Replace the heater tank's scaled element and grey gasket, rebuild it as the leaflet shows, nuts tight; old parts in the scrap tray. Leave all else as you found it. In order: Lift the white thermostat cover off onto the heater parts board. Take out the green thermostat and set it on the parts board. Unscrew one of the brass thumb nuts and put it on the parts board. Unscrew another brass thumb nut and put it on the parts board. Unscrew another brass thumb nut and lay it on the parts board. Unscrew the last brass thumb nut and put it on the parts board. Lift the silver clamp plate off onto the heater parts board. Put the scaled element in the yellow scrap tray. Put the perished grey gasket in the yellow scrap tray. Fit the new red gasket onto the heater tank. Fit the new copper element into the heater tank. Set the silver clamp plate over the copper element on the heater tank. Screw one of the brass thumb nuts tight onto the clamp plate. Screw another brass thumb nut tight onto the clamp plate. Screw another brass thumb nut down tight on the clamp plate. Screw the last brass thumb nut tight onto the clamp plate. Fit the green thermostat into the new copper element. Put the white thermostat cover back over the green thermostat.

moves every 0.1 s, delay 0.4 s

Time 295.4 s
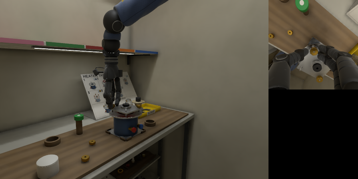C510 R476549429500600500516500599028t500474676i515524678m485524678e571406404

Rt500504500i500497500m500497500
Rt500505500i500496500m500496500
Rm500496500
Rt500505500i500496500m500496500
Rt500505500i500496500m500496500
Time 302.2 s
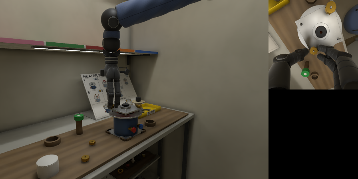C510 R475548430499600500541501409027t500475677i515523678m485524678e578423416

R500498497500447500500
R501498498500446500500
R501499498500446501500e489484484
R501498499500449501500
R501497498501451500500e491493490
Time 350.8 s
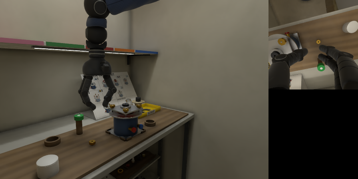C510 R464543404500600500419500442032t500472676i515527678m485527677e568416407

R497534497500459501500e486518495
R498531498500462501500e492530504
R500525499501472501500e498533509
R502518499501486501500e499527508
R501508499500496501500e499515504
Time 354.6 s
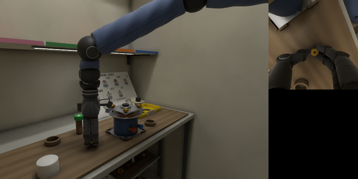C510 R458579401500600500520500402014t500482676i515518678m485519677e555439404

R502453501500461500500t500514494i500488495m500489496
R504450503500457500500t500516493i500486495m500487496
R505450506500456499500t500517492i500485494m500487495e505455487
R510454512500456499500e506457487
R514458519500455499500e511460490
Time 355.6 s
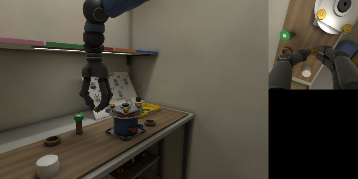C510 R463543407499600500596501472013t500483676i515517678m485519677e564407400

R526498534501460500500e516503513
R525498533501462500500e518509518
R525500533501462500500e518511518
R522502529500467500500e515515517
R516508520500479499500e510520516
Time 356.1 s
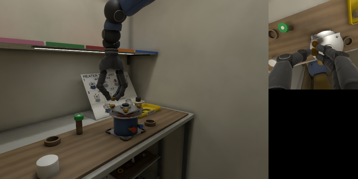C510 R478539427499600499585501552013t500483676i515517678m485519677e573396401

R509510511501490499500e505522514
R503507504e502518510
R500503499e500514507
R500499498e498508503
hold
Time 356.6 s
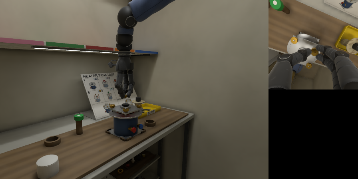C510 R490541444500600499540501592013t500483676i515517678m485519677e584401410

hold
hold
R500499498
R499500498
R499501497e501513506
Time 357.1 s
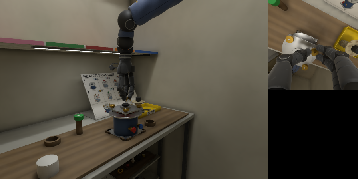C510 R491544445500600500538500593013t500483676i515517678m485519677e586405414

R500502497e502516508
R501503498e501515507
R499503499e499513505
R499504499500500500500e499515506
R500498498e497503500
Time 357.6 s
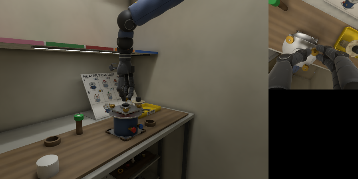C510 R490545445500600500538500592013t500483676i515517678m485519677e586407414

hold
hold
hold
hold
hold
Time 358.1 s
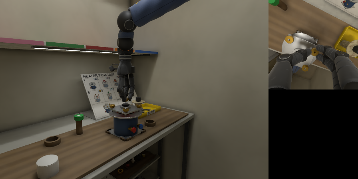C510 R491545445500600500538500593012t500483675i515517677m485519677e587410417

hold
Re500508503
R500498499500500501500e502511505
R501501499e503514507
R501503499e501514506
R500498499e496504500
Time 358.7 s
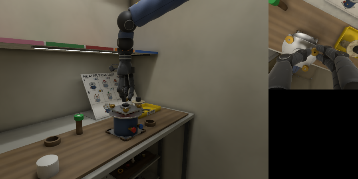C510 R490545445500600500538500593012t500483675i515517677m485519677e587410416

Re495500497
hold
hold
hold
hold
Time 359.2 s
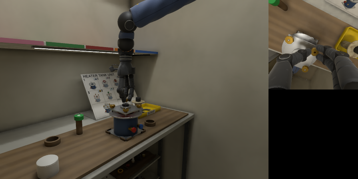C510 R490546445499600500538500593013t500483675i515517677m485519677e589413418

R501495498e497505501
R502492498501500499500e497505501
Re497506501
hold
hold
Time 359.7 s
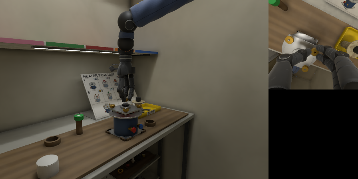C510 R490546445499600500538500593013t500483675i515517677m485519677e589412418

Rt500516493i500484493m500488496
hold
hold
R500497498
hold
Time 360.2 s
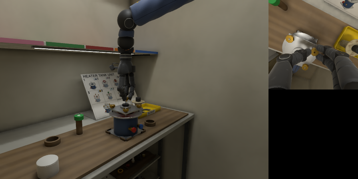C510 R491544445500600501538499593013t500483675i515517677m485519677e589412418

hold
hold
hold
R499500498e496511503
R499501498499500500500e497515505
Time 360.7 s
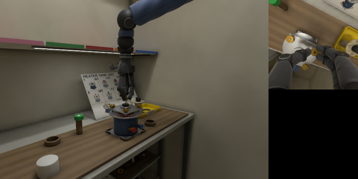C510 R491544445500600501538499593013t500483675i515517677m485519677e589412418

R500503498e498515505
R501504498e497513504
R500504498e496510502
R500498498e496503499
hold
hold
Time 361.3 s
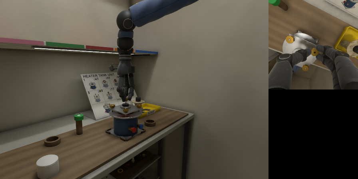C510 R491545444500600500538500593012t500483675i515517677m485519677e590416420

hold
hold
hold
R501496500e498507502
R502494501501500500500e500507503
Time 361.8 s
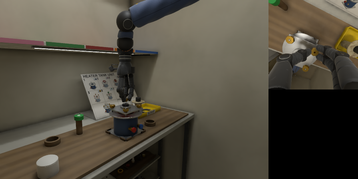C510 R490545444500600500538500593013t500483675i515517677m485519677e590416420

R502495500e499506502
R500497498
hold
hold
R499499498
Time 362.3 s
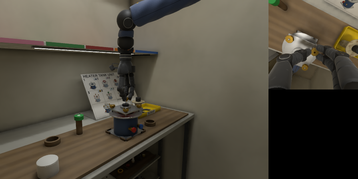C510 R491544445500600501538500593013t500483675i515517677m485519677e591417421

R498499498
R498501498500500499500
R499502498
R500503498500500500500
R501503499
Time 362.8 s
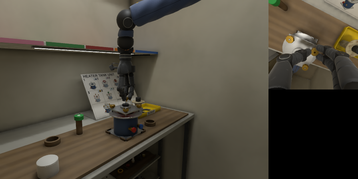C510 R491544445500600501538500593013t500483675i515517677m485519677e591417421

R501504499
R500503498
R500503498
R500503498
R500502499
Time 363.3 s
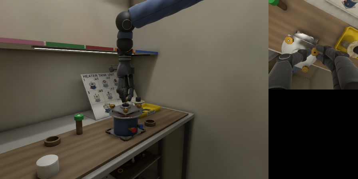C510 R490546445500600500538500593013t500483675i515517677m485519677e590418421

hold
hold
R500499499500511500500
R501498499500532500500
R501498500500546500500
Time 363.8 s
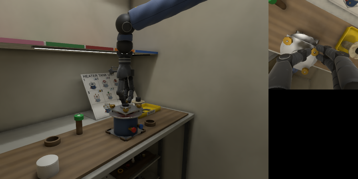C510 R490549445500600500538500593013t500483675i515517677m485519677e589420421

R501499500500550500500
R501498499500551500500
R501498499500551500500
R501498498500551500500e501518505
R501499498500551500500
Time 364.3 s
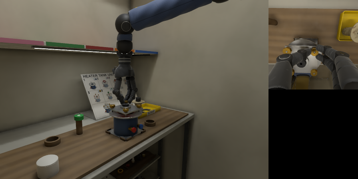C510 R490549445500600500577500564013t500483676i515517677m485518677e591424423

R501499498499551500500
R501498498499550500500e502518504
R501498497500548500500
R501499497500548500500
R501498497500549500500e499514502
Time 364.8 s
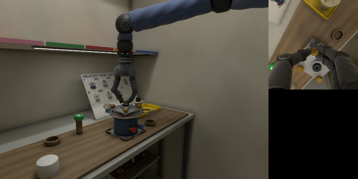C510 R490549446500600500596500472013t500482676i515516677m485518677e593433427

R501498497500549500500
R500498496499548500500
R500498497499547500500
R500499496499548500500i500486495m500490497e498512501
R500498496500549500500
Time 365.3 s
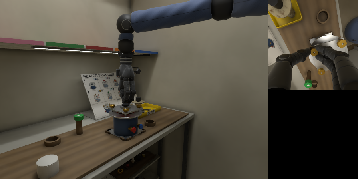C510 R491549446499600501535501407013t500482676i515516677m485518677e596440429

R499498496500547500500
R499499497499547500500
R499499497499546500500e495509499
R499499497500547500500e494502498
R499498497500547500500
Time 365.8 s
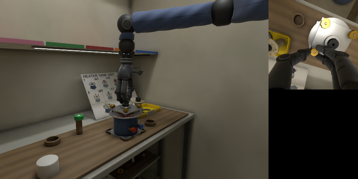C510 R491549446499600501448500415013t500482676i515516677m485518677e598446430

R498498497500546500500e497503499
R498499497500546500500e495498498
R498499497500546500500e495499498
R499498498500546500500e497503499
R499498498500546500500e497503499
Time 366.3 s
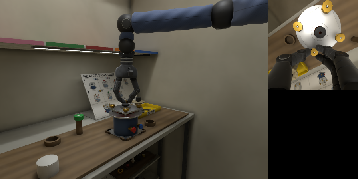C510 R492549446499600501401499486013t500482676i515516677m485518677e598450431

R499499498500548500500e495500498
R499499498500548500500e495500498
R499498498500535500500
R499499499500516500500
hold
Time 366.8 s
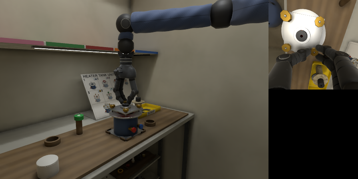C510 R491549445500600501426499567013t500482676i515516677m485518677e597449430

hold
R500498499t500513495i500490496m500493497e499496499
R500497499500498500500t500504499i500497499m500498499e498490498
R500496499500490500500t500499500i500501500m500501500e497492498
R500495499500479500500t500498500i500502500m500502500
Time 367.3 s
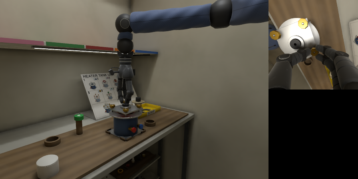C510 R491549445501600501460499591013t500482676i515516677m485518677e596449430

R501495499500466500500t500497500i500503500m500504500
R501496499500455500500t500497500i500503500m500504500
R501498499501451500500t500497499i500503500e498491498
R500499499501451501500
R500498499500450500500i500502500e497490497
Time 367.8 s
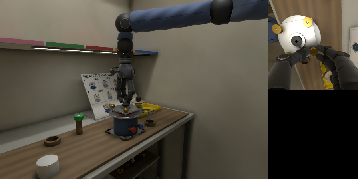C510 R491548445500600501441500580018t500479677i515518678m485520678e596445429

R500498500500451500500t500499500i500502500
R500498499500451500500t500499501m500501500
R500498499500451500500e495489496
R500498500501451500500i500501500
R499498499501451500500
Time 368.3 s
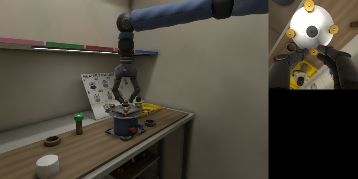C510 R491548445499600501400499501024t500476676i515522678m485523678e596439429

R500498499500450500500e494489495
R499498499500451500500
R499498499500451500500
R500499498501451500500e492486493
R500498498501451501500
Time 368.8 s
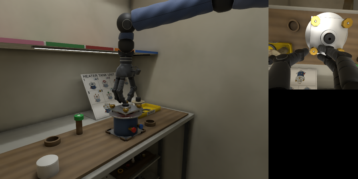C510 R491548446499600501439500421027t500475677i515523678m485524678e595432427

R499497498500450501500
R499498498500450500500
R499498498501448500500e488486490
R500498498501448500500
R500497497500449500500
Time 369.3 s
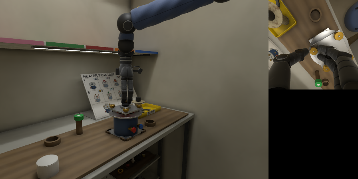C510 R491548446499600500528500404027t500475677i515524678m485524678e592423424

R500498498500448500500e487485488
R500499498500448500500
R501498497501448500500
R501498497501447501500
R501498498500450501500
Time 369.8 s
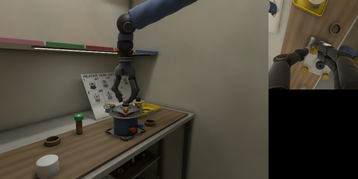C510 R490548445500600499595500469027t500475677i515524678m485524678e588415419

R501499498500453500500e492499495
R500500498500458500500e499510504
R500501499500465500500e503517510
R501501499500480500500
R501500498
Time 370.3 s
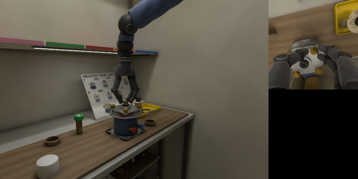C510 R490548445500600500579500561027t500475677i515524678m485524678e583405412

hold
hold
Rt500504500i500497500m500497500
Rt500505500i500496500m500496500
Rt500505500m500496500
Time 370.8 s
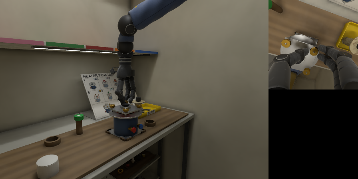C510 R491549445500600500548500588027t500475677i515524678m485524678e584407414

Rt500505500i500496500m500496500
Rt500500499i500501500m500496500
Rt500499500i500501500m500496500
Rt500503499i500499500m500499500
Rt500508498i500495499m500498499
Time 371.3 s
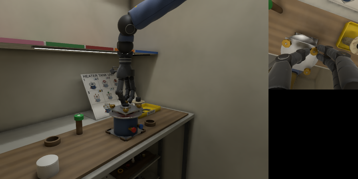C510 R490549445500600500548500588019t500479677i515521678m485520678e584407414

R500498498500503500500m500497499
R499498499501522500500t500506498i500496499m500497499
R499498499501542500500t500507498i500495498m500496498
R500498499500551500500i500494498m500494498
R500498499499552500500t500508497i500493498
R500498499500552500500t500510497i500493498m500493498
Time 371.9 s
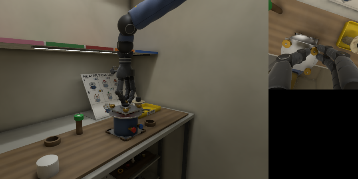C510 R490548445500600500553500585017t500481677i515520678m485519678e584408414

R500498499500553500500t500511496i500492498
R500498499500553500500
R501498499500552500500m500493497
R501498498499550499500e501520506
R501498498499550499500
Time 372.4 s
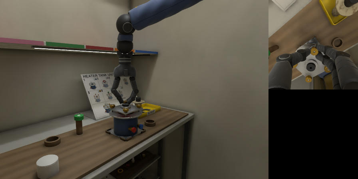C510 R490548445500600500600500506016t500481677i515520678m485518678e589418420

R501498498500550500500
R501498498500551500500e502517505
R501498497500551500500
R501498497500549500500
R501498497499548500500
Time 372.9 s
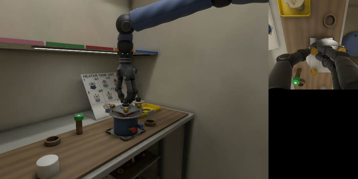C510 R490549446500600500562500421015t500481677i515519678m485517677e592428425

R501498497499548500500e497515502
R500498496500548500500
R500498496500548500500
R500498496499547500500
R500499496499548500500e497513501
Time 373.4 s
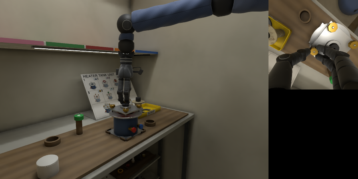C510 R491549446499600500473500404015t500481677i515518678m485517677e596436428

R499498496500548500500e496511500
R499498496500549500500e496511500
R499498496500548500500
R499498496500547500500
R499498496499548500500
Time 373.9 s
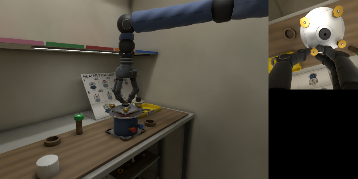C510 R491549446499600501407499463015t500481677i515518678m485517677e597442430

R498499497499547500500e495509499
R498498497500547500500e494503498
R498498497500543500500e497502499
R499498497500526500500
R499498498
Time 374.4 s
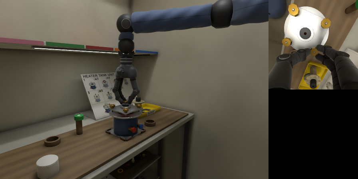C510 R491549445500600501414499551015t500481677i515518678m485518677e597448430

R499498498500501500500
hold
hold
Rt500507497i500496498m500496499e496497498
R499497498501498500500t500502499i500499499m500499499e498492498
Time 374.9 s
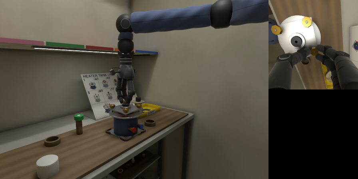C510 R491549445500600501449500586015t500481677i515518678m485518677e596449430

R499496498501490500500t500499500i500501500m500501500e498491498
R499495498500479500500t500498500i500502500m500502500e499496499
R500496499500467500500t500497500i500504500m500503500e499497499
R501497499500457500500t500496500i500505500m500504500e498492498
R501498499500453500500m500504500
